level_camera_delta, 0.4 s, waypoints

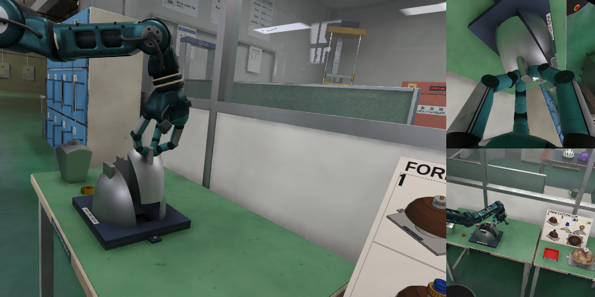R -148 134 635, -29 89 35, -89 -38 24, 5, tips 0 -5 152, 19 11 151, -6 3 151. Base. Camera 334, 2 18 98, 99 -11 0

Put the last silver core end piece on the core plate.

R493537506500500500535t500533474i462478469m536479463 B500500500
